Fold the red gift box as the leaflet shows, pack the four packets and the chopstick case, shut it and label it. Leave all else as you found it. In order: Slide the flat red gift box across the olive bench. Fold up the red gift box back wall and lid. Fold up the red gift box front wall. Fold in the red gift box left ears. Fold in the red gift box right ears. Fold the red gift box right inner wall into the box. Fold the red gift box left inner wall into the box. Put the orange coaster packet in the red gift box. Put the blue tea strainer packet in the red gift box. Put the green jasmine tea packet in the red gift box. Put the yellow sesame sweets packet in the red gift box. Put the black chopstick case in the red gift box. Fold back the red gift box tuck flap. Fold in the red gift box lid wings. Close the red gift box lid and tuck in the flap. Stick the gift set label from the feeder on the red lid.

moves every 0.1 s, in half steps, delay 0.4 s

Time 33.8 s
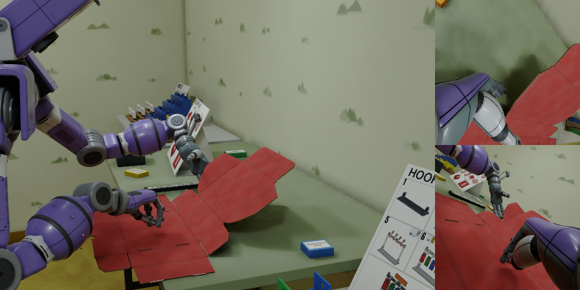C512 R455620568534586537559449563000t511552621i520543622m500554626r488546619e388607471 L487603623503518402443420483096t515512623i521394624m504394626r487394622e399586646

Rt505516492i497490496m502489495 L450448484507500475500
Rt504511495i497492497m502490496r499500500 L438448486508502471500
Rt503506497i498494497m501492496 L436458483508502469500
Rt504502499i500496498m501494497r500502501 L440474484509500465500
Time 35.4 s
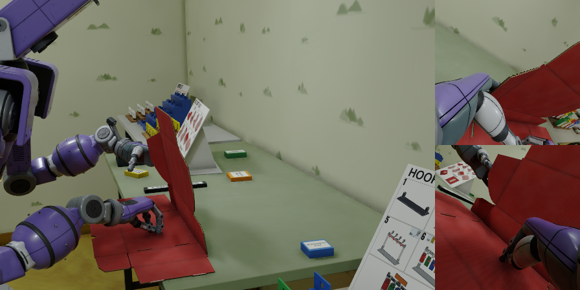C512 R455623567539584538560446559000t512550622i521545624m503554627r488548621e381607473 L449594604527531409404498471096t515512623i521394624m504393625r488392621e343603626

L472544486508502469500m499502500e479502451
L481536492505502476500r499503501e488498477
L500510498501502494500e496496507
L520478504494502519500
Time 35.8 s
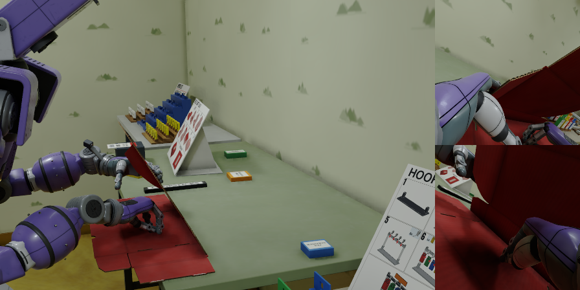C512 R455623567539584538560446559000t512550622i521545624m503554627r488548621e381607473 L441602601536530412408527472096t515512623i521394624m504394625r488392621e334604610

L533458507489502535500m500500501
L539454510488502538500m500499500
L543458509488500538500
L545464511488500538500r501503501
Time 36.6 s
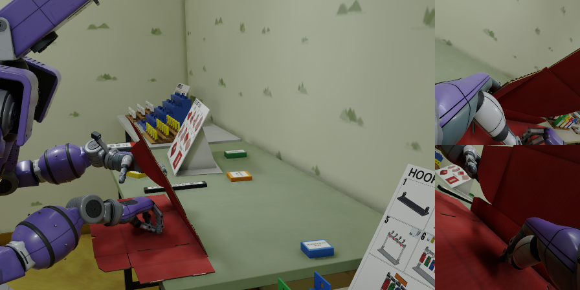C512 R455623567539584538560446559000t512550622i521545624m503554627r488548621e381607473 L448595602528531409404503472096t515512623i521394624m504394625r487393621e339599630

L556488517488498538500e583482543
L555492519489500537500e582478539
L555498521491500537500e579474532
L555502523491500537500
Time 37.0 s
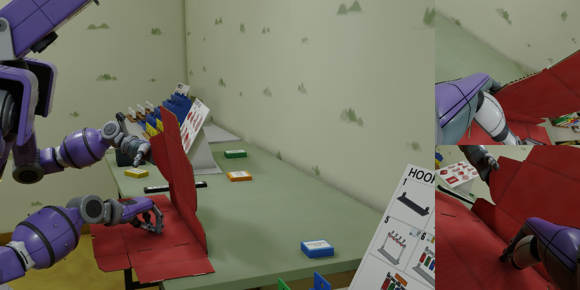C512 R455623567539584538560446559000t512550622i521545624m503554627r488548621e381607473 L457590605520530407406478473096t515512623i521394624m504394625r487394622e351596641

L552508527491500535500r499500500
L549514528492498531500r499499500
L546518527493498525500
L538520526494500519500
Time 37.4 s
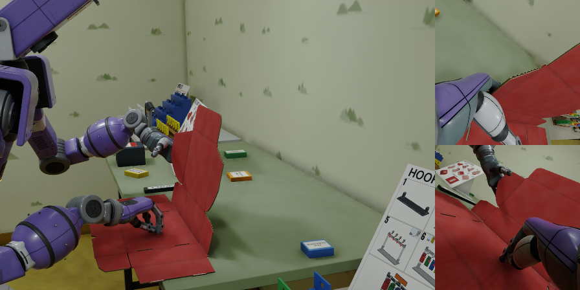C512 R455623567539584538560446559000t512550622i521545624m504554627r488548621e381607473 L469589609512527404417450476096t515512623i521394624m504394625r488394622e369592649

L528520536497500516500
L514520554498498512500
R502512502495494505500 L502516574498498508500
R502500502490484508500 L489508587
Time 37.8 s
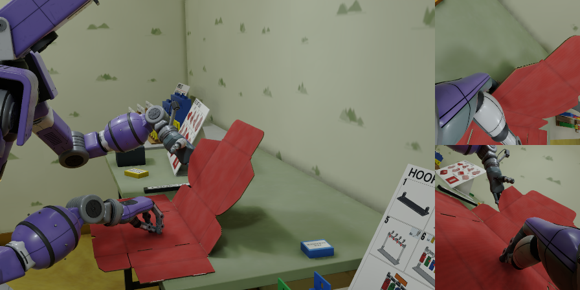C512 R455623567539584538560446559000t512550622i521545624m504554627r488548621e381607473 L479592615506522403431431480096t515512623i521394624m504394625r487393622e386587651

R502488502487476512500 L481500588
R502478498486472511500 L478502579500500502500
R501470496486472511500t504495502i500504501m500496498r500502500 L482502560
R500472498486474511500 L493502527
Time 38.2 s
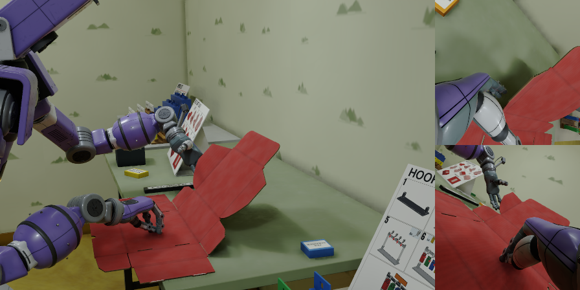C512 R455623567535586537558449563000t512550622i521545624m504554627r488548621e386607471 L480595630505521402435426481096t515512623i521394624m504394625r487393622e389583654

R500472500486474509500
R500472498486474509500
R500478498488478508500t504496502
Rt504497502i500503501m501496498
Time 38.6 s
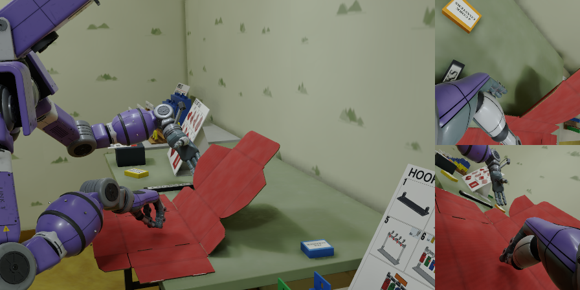C512 R455618567522592533548461578000t511549622i521546624m503553627r488550621e406601465 L476595642505520402436426481096t515512623i521394624m504394625r487393622e388579657

Rt504497501
L498500500
Rt504496502m501496498
R500500500t504499501i500501500
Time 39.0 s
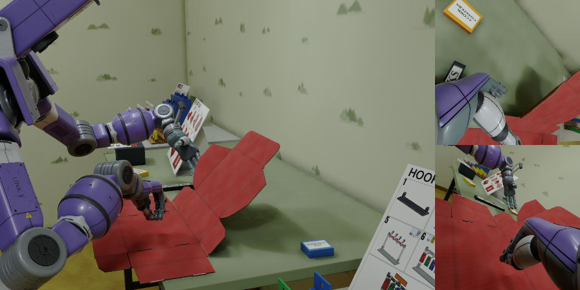C512 R455614566513595528538469587000t511549622i521546624m503553627r488550621e417595463 L476595642505520402436426481096t515512623i521394624m504394625r487393622e388579657

Rm501495497
Rt504497501i500502500m501496497
Rt504498501
Rt504501500i500501500m501495497
Rt505505499i500498499m501493497r500499500
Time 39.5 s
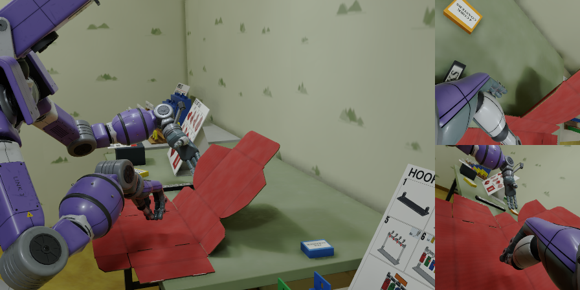C512 R455614566513595528538469587000t511549622i521546624m504554627r488550621e417595463 L476595642505521402436426481096t515512623i521394624m504394625r487393622e388579657

Rt505505498
Rt504504499 B497500501
Rt504502500i499500500m500494497 B486500505
Rt504503499i499500499 B471499512
R494498499500500500500t504501500i499501500 B456498517
R492496498t504499500i500501500m501495497r500501500 B447497521
Rt505502500i500500499m501494497 B445497521
Rt505504499i500499499r500500499 B448497521
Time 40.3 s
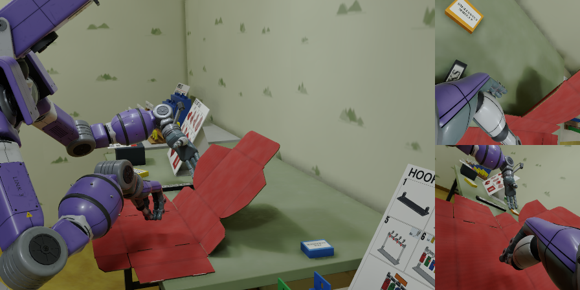C512 R452614567512595528537469588000t511550622i521545624m503554627r488549621e413595463 L473596642506520402436425481096t515512623i521394624m504394625r487393622e381579656

Rt505508497i500497498m501493496 B456497517
Rt505504499i500499499m501494497 B469498512
Rt505505498 B486499506
Rt505506498i499498499m501493497
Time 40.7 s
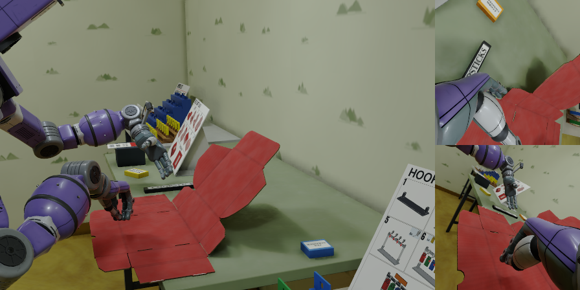C512 R428614566510595529532469590000t511549622i521545624m503553627r488550621e396595461 L444595643512521403437426477096t515512623i521394624m504394625r487393622e352579651

Rr500501501
hold
Rt505504499i500499500m501494497
hold
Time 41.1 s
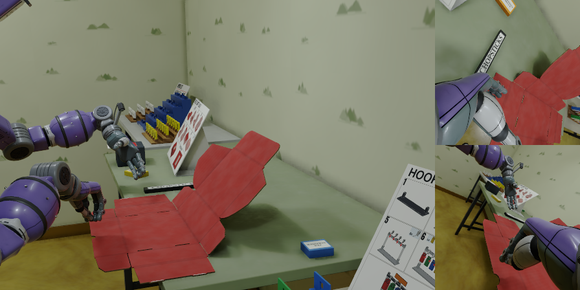C512 R416613565510595529529469591000t511549622i521545624m503553627r488549620e390596459 L429595643515521403438426474096t515512623i521394624m504394625r487393622e341579649

Rr500499500
Rt505503500i500500499
hold
Rt504501500i500501500m501495497
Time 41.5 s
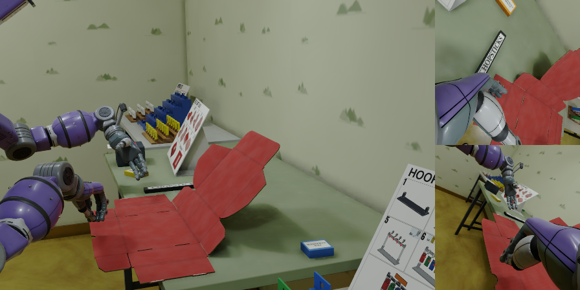C512 R417614566509595529529469591000t511549622i520545624m503553627r488551621e390595460 L431595643515520403438426475096t515512623i521394624m504394625r487393622e342579649

Rt504497501i500503501m501496498r500501500
hold
Rt504503500i499500500m500494497r500500499
Rt505505498i499498499r500499500
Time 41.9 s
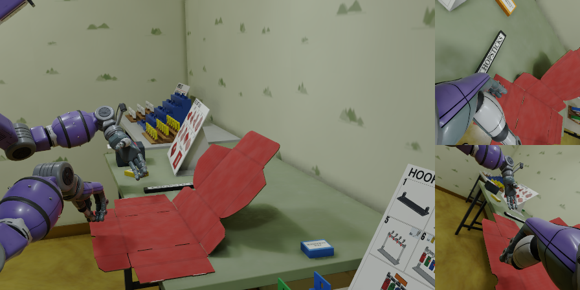C512 R417614566509595529529469591000t511549622i521545624m503553627r488550621e390595459 L431595643515520403438426475096t515512623i521394624m504394625r487393622e342579649

Rt504502500i500500499r501500500
Rt505500500i500501500m501495497r500501500
Rt505499500
R511500499498496499500t504496502i500505502m501498499r499503501 L497500495504502495500t500491501i500509501m500505500r500504500
R539502497492486500500t503478506i501520505m500511502r499516505 L492502485513506485500t500485501i500514501m500511500r500510500
R562504496485476502500t504456505i502544505m499538502r499538505 L489502476520508475500t500485501i500515501m500513501r500512500
R576502496483472501500t504442501i503556500m500549498r499548500 L490504472521510471500t500487500i500513500m500513500r500512500
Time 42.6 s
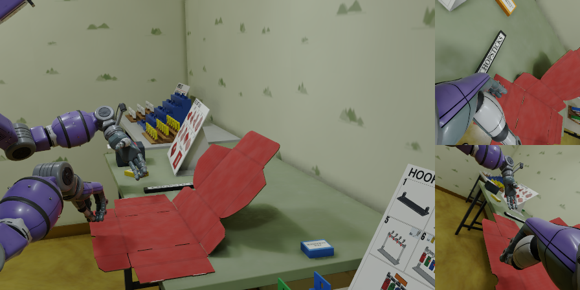C512 R417614566509595529529469591000t511549622i521545624m503553627r488551621e390595459 L431595643515521403438426475096t515512623i521394624m504394625r487393622e342579649

R581500495481470500500t502457495i499540496m501538496r501536497 L488504469522510469500t500487500i500513500m500512500r500512500
R581496495481470500500t501477495i499523495m502519496 L487506469522510469500t500494500i500511500m500512500r500512500
R575496494483470501500m501507498r501508497 L486504471521510471500t500494500i500505500m500511500r500512500
R573500493483470501500 L486504471521510471500t500496500i500503500m500505500r500505500
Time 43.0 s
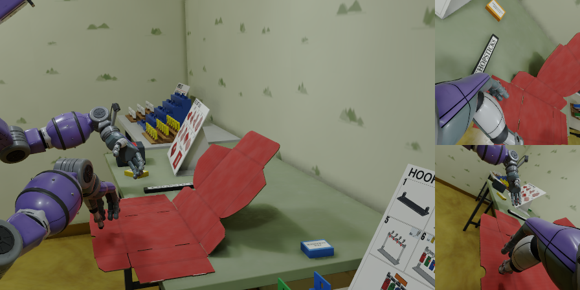C512 R428615565505598521515478596059t514511628i522583629m502587629r486586626e403588462 L429596639514531406426440470071t515495624i521412625m504408625r487406622e335582648

R573504493483470501500t500499500m500501500r500503499 L488502469523510472500i500501500m500503500r500504500
R572508497484472499500 L488502469521510471500t500499500i500502500
R566514503485476500500 L487502469521510471500t501493499i500505499m500504499
R550526515492486500500 L483502466521510471500t500499500i500501500m500501500
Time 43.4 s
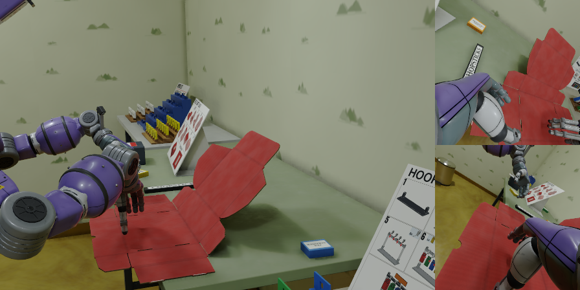C512 R445614563501600509492491599096t515488623i521606624m504606625r487606622e415579471 L426597632515543411412464468050t515486624i521421625m504421625r487420622e327587645

R532532520 L483502466521510471500i500498500
R515532511 L485504468521510471500
R505528504 L487504469522510469500
R500528500 L487504469523510472500
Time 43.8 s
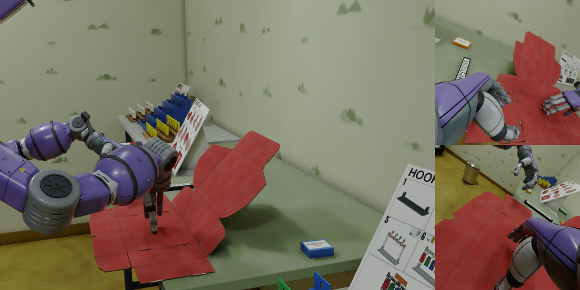C512 R459618564500600500475500597096t515488623i521606624m504606625r487607622e422574484 L423598625520554418405490470042t516481624i521425625m504423625r487422622e320591640

R500526500 L485506468523510472500
L486508471521510471500
R499522498494500500500 L488508469521510471500
R499522498m498502501 L489506467521510471500
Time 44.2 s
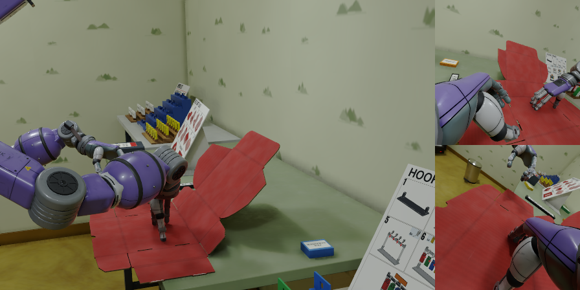C512 R461622565500600501475499597096t515488623i521606624m505606625r487607622e422576487 L420599619527563427404516478046t515484624i521422625m504423625r487422622e314595634

L489504467521510471500
Rm498502502 L487506467524510470500
L487508467523510472500
Rt499501500m497502502 L487510467521512471500
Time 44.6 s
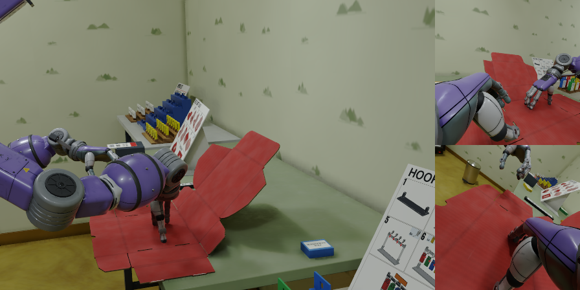C512 R461623565501600503475498597096t516487623i521606624m505605624r487607622e422576487 L417601612536567435409539489046t515484624i521422625m504423625r487422622e308599627

Rm497503502 L487510467521512471500
L488510465523510472500
L488510463523510472500
L486514456522510469500
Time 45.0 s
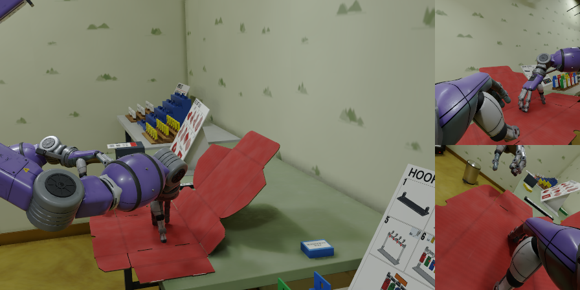C512 R461623565501600503475497597096t515487623i521606624m505605625r487607622e422576487 L414602605547568444420559505046t515484624i521422625m504423625r487422622e304601619

Rt500502500m497504501 L484520449521510471500
L486528437521510473500
Rt500502500 L489536426517508478500
Rt500503501 L496548417510504488500
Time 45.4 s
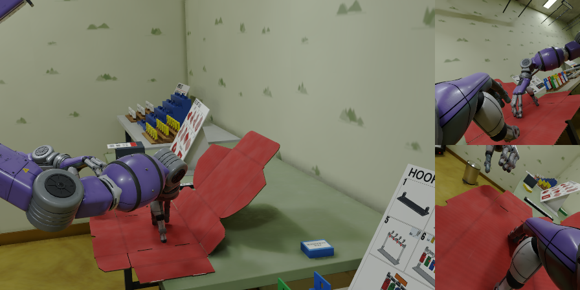C512 R461623565500600503475497597096t515487623i521606624m505605626r487607622e421576487 L411604597558565452435573521046t515484624i521422625m504423625r487422622e300604610

Rt500503501 L501558423e488500463
Rt500504501m497503500 L506562452e498500487
L506556481e504502501
L506530495
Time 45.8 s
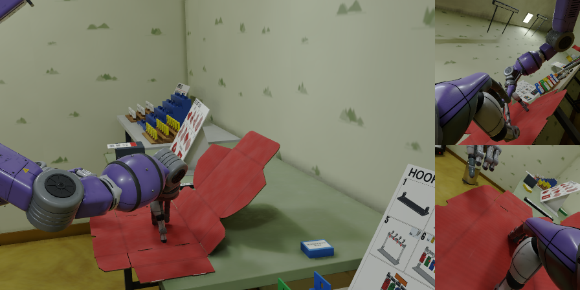C512 R461623565500600503475497597096t515489622i521606624m504606626r487607622e421576487 L409611581566561456449579534046t515484624i521422625m504423625r487422622e296605596

hold
Rm497502501
Rt501502500
hold
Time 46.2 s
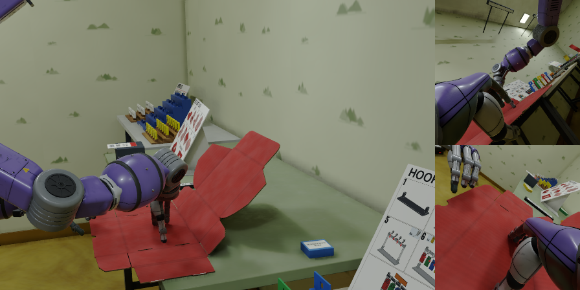C512 R461623565501600503475498597096t515490623i521606624m504607625r487607622e422576487 L410622574566561456449579534046t515484624i521422625m504423625r487422622e296606594

Rt501503501
L505502504
Rm497501501 L505502506
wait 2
Rt501502500
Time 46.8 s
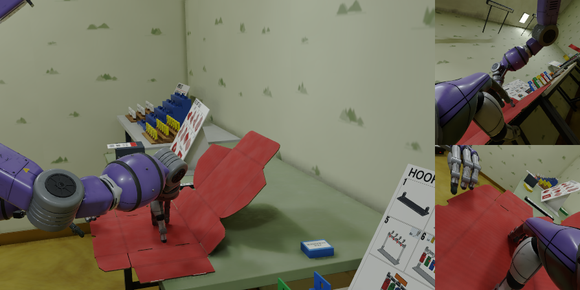C512 R461623565501600503475498597096t515490623i521606624m504607625r487607622e422576487 L410622574566561456449579534046t515484624i521422625m504423625r487422622e296606594

hold
hold
Rm497501502
hold
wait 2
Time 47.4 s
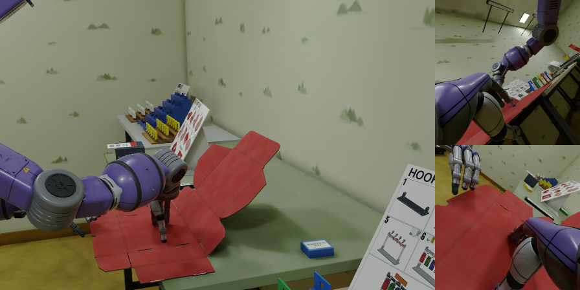C512 R461623565501600503475497597096t515490623i521606624m504607625r487607622e422576487 L410622575566561456449579534046t515484624i521422625m504423625r487422622e296606595

hold
hold
hold
Rm497501501
hold
hold
Rm497501500
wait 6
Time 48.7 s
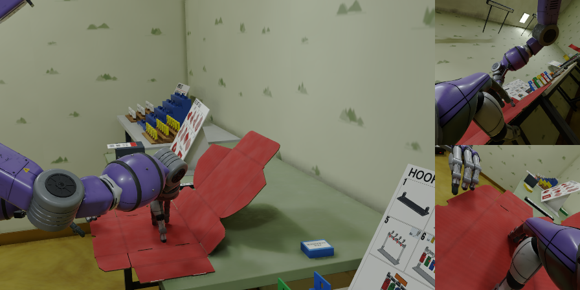C512 R461623565501600502475498597096t515490623i521606624m504607625r487607622e422576487 L410622575566561456449579534046t515484624i521422625m504423625r487422622e296606595

Rm497501502
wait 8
L523504507
Rm498501501 L543502511
L545484511501496502500
L534464510503490505500
L531448509504484507500
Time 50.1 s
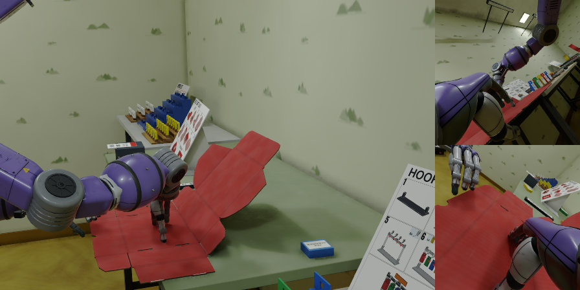C512 R461623565501600503475497597096t515490623i521606624m504606625r487607622e422576487 L410622575566561456449579534046t515484624i521422625m504423625r487422622e298606595

L536438507506480508500e520506502
L550442507508480515500t498494500e546516485
Rm500499501 L564454511510478522500t498491500e575522481
Rm501499501 L574470518511478526500t498490500e594520487
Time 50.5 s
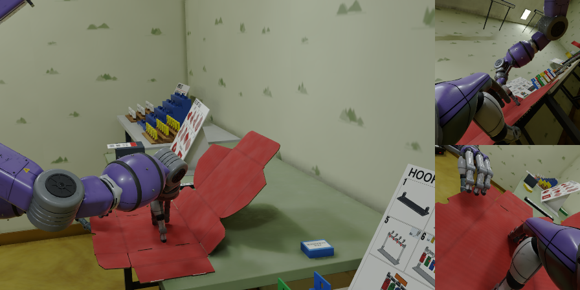C512 R461623566501600503475498597096t516490623i521606624m503608625r487607622e422576487 L418617577566564460445577532051t516488624i521422625m504423625r487422622e303608599

Rm502498501 L577484521510478528500t498488499e601514497
Rm502497501 L577500523510478528500t497487499e600504509
Rt502501501m503496502 L570514523509480526500t497488499e586498520
Rm503495502 L557522519507484519500t496490499e563494526
